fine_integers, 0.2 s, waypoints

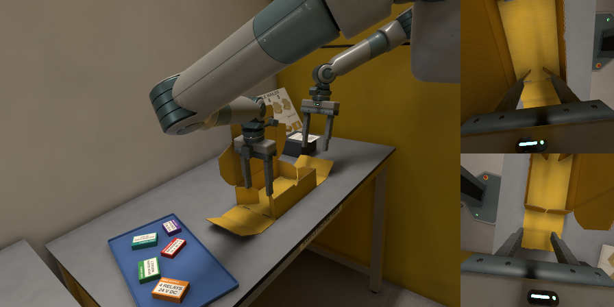R 551 -191 116, -3 29 -96, 99 12 0, 74. L 540 115 80, 1 -1 -100, -99 -11 -1, 75. Base. Camera -135 725 584, 74 -56 -38, -64 -76 -12
55118,-19114,11627,-19315,-21748,-2852,7378,54008,11478,8023,23395,-20930,298,7463,0,0,0

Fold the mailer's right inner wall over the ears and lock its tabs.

56073,-24526,9349,-18440,-20779,-4264,7778,53729,12161,6132,23475,-20876,-70,7653,-4,7,6
